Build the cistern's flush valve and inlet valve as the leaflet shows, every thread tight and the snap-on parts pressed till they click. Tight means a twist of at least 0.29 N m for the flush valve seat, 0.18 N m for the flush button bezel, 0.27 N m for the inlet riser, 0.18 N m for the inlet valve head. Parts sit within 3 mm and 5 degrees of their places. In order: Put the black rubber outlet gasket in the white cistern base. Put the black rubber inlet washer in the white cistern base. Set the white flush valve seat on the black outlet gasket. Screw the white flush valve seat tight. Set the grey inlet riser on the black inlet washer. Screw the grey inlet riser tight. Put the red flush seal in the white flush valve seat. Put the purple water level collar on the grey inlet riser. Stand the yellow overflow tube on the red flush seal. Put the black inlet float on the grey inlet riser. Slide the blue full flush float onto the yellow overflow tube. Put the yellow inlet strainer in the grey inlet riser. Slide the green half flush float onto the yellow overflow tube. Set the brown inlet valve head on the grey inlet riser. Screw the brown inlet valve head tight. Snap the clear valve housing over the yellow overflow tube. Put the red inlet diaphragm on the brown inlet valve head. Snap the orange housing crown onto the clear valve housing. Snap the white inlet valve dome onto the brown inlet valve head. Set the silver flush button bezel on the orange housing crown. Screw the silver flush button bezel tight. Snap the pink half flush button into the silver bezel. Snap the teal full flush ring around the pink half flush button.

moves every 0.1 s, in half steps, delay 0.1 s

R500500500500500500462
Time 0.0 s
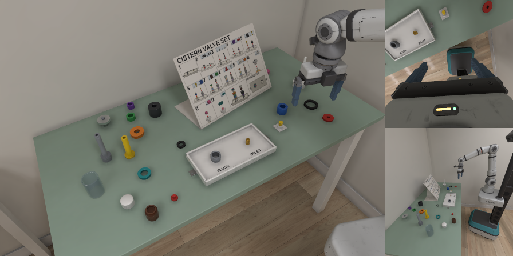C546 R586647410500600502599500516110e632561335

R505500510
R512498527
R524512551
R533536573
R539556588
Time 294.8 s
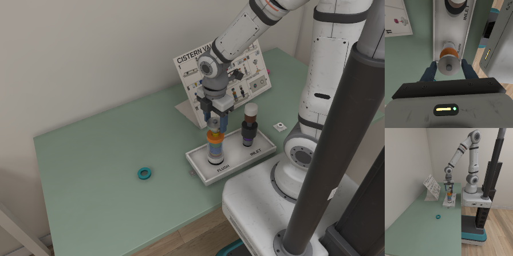C546 R511663406501600501572500431062e561537367

R500500500500384500500
R500500500500384500500
R500500500500386500500
R500498500500386500500
R500498500500384500500
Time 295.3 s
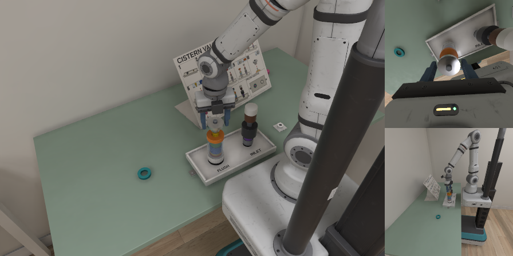C546 R512663406500600502597500525062e561537367

R500500500500384500500
R502500501500386500500
R502500501500386500500
R500500500500384500500
R500500500500384500500
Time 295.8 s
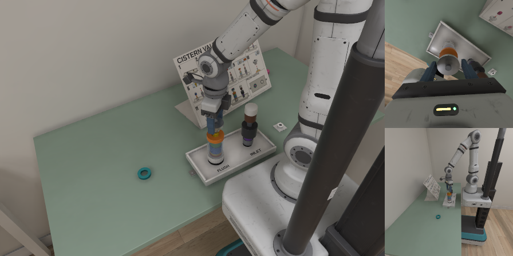C546 R512663407498600500530500595062e561537367

R500500500500386500500
R500500500502386501500
R500500500502384501500
R500500500500384500500
R500498500500386500500
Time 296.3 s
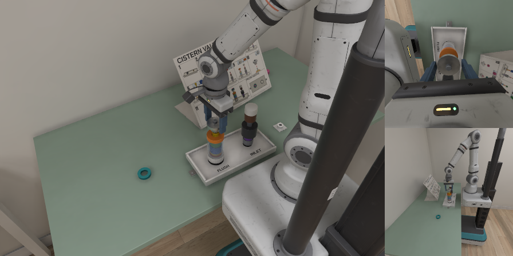C546 R511663408498600499434499575062e561537367

R500498500500386500500
R500500500502384501500
R500500500500384500500
R500500500500386500500
R500500500500394500500
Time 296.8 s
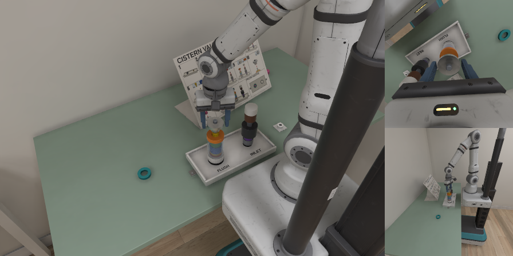C546 R510663408500600498401500484062e561537367

R500500500500430500500
R500500500500470500500
hold
hold
R500498500500502500460
R500500500500502500460
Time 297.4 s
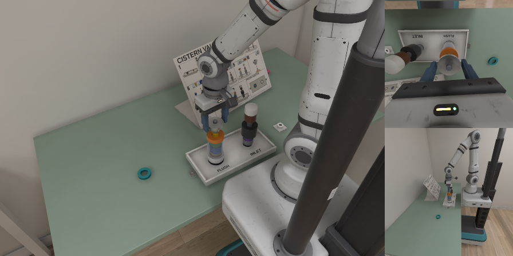C546 R510663407501600498416500445062e561537367

R500500500500500500460
R500500500500500500460
R500500500500500500460
R500500500500500500490
R500500500500508500490
R502500501500546500490
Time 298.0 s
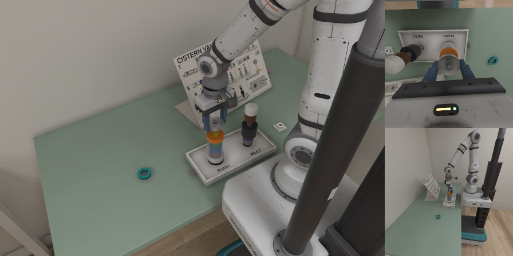C546 R510663407501600498416500446052e561537367

R502500501500586500500
R500500500500610500500
R500500500500614500500
R500500500500614500500
R500500500500616500500
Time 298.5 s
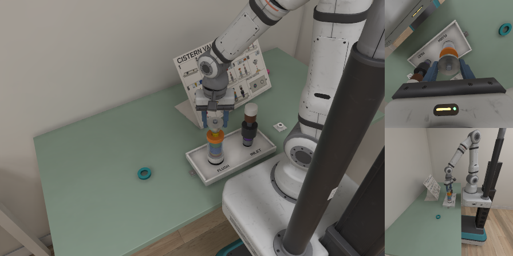C546 R510663408499600498401500513052e561537367

R500500500500616500500
R500500500500616500500
R500500500500614500500
R500500500500614500500
R500500500500616500500
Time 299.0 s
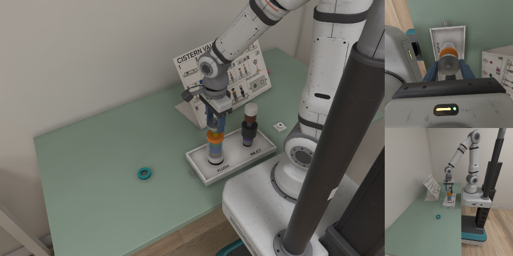C546 R512663408498600500459500591052e561537367

R500500500500616500500
R499500502500616500500
R499500502500616500500
R499500502500616500500
R499500502500614500500
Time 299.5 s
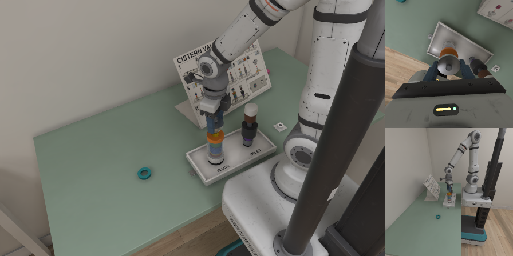C546 R512663407499600501556500583052e561537367

R499500502500614500500
R499500502500616500500
R501498503500616500500
R501498503500614500500
R501498503500614500500
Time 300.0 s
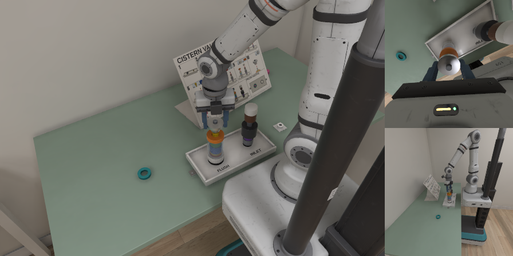C546 R512663405500600501600500496052e561537367

R501498503500616500500
R501498503500616500500
R501500503500616500500
R501500503500616500500
R502500501500616500500
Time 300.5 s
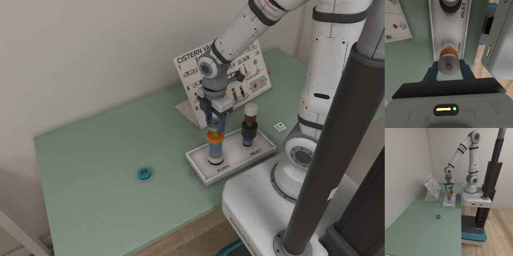C546 R510663405501600500549499413052e561537368

R502500501500614500500
R502500501500606500500
R502498501500570500500
R502498501500530500500
hold
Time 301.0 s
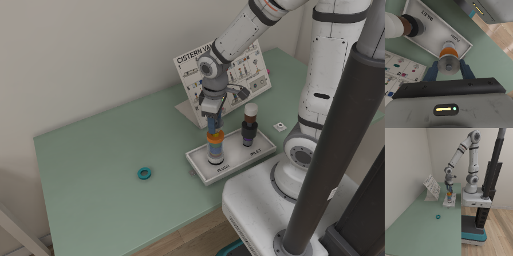C546 R510663406501600499463499407052e561537367

hold
R502498501500498500514
R502498501500498500510
hold
hold
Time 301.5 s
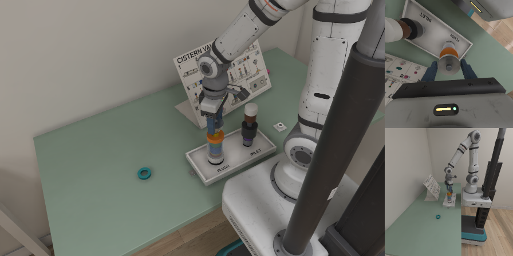C546 R510663406501600499460499408062e561537367

R500500500500492500500
R500500500500454500500
R500500500500414500500
R500500500500390500500
R500500500500386500500
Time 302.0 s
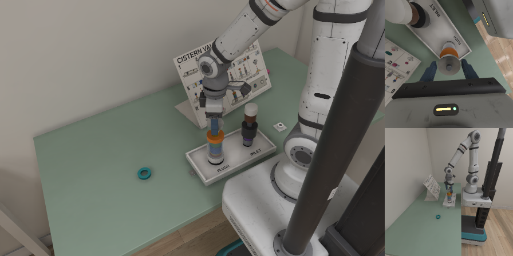C546 R510663406501600500499500400062e561537367

R500500500500384500500
R500500500500384500500
R500500500500386500500
R500500500500386500500
R500500500500384500500
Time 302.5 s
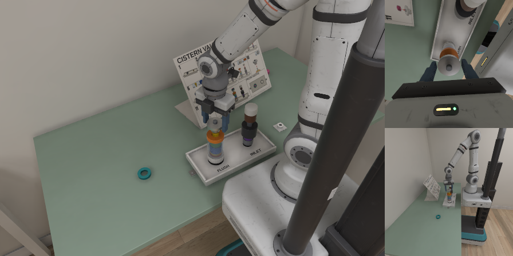C546 R511663406501600501584500446062e561537367

R500500500500384500500
R500500500500386500500
R502498501500386500500
R502498501500384500500
R500500500500384500500
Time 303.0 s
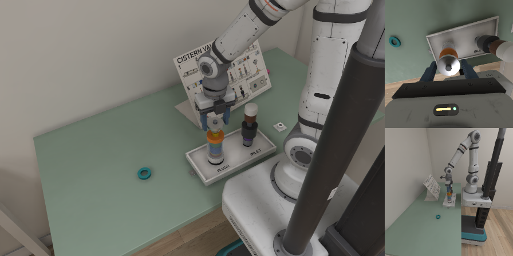C546 R512663406499600502590500544062e561537367

R500500500500386500500
R500500500500386500500
R500500500500386500500
R500500500500384500500
R500500500500384500500
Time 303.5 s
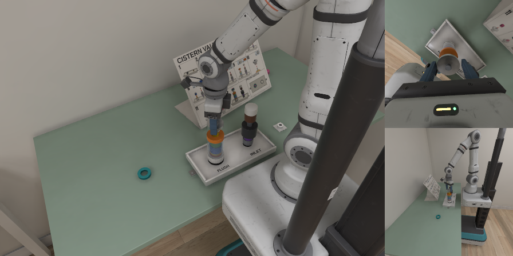C546 R512663407498600500510500599062e561537367

R500500500500384500500
R500500500502386501500
R500500500502386501500
R500498500500386500500
R500498500500384500500
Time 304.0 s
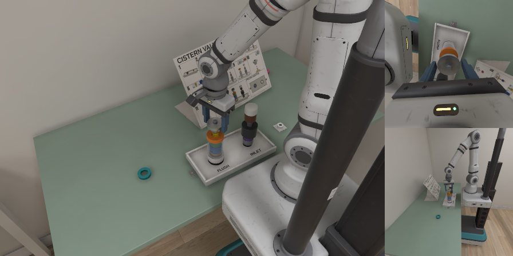C546 R511663408499600499421499561062e561537367

R500500500500384500500
R500500500500384500500
R500500500500386500500
R500500500500394500500
R500500500500430500500
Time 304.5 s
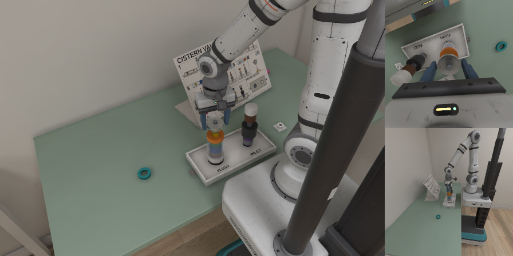C546 R510663407500600498406500465062e561537367

hold
hold
R500500500500500500500
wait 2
R501500498500500500460
R501500498500500500460
R500498500500500500460
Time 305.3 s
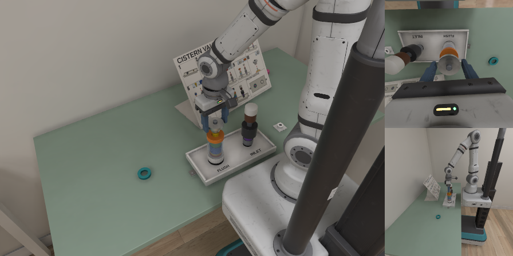C546 R510663407501600498416500446062e561537368

R499498502500500500460
R501498503500500500490
R501498503500500500490
R501498503500508500490
R501500503500546500500
R501500503500586500500
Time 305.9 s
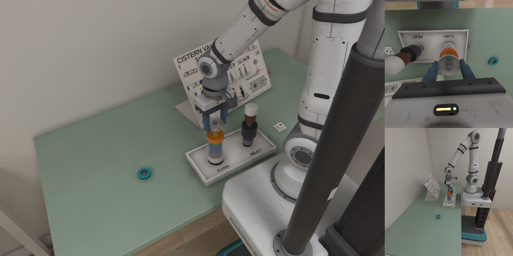C546 R510663407501600498415500447053e561537367

R501500503500610500500
R501500503500616500500
R501500503500618500500
R501500503500616500500
R501498503500616500500
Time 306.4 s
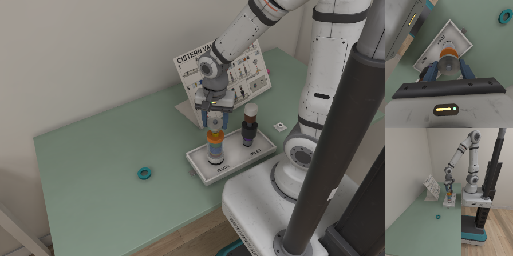C546 R510663408499600498405500532053e561537368

R502498501500616500500
R501498503500618500500
R501500503500616500500
R499500502500616500500
R499498502500616500500
